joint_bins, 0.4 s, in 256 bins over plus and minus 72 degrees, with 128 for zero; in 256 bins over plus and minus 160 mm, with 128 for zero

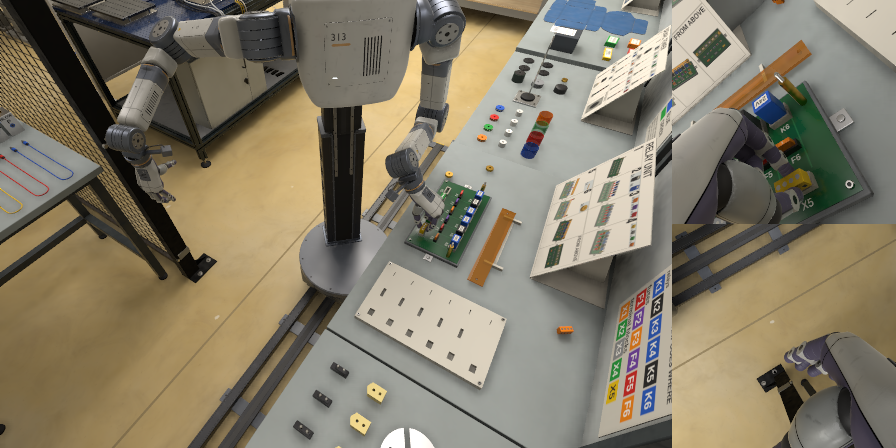R joints 107 134 -129 102 71 -75 -4, 61 -582 101, -66 24 -71, 67 -24 -70, 96, tips 15 -12 123, 21 106 124, 4 106 125, -13 107 122, -28 104 102. L joints -14 12 -33 120 -35 -96 79, 345 174 43, 1 1 -100, -65 -76 -1, 3, tips 15 -34 124, 16 -58 125, 7 -45 63, -10 -43 56, -22 -42 51. Torso joints 820. Base. Camera 984 -191 910, -62 9 -78, 17 99 -2

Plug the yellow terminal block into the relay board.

128 128 128 128 128 128 128 255 128 128 128 128 128 128 128 128 128 128 128 128 128 128 128 128 128 128 128 128 128 128 36 129 134 128 127 120 128 128 127 131 129 130 130 128 130 130 128 128 128 128
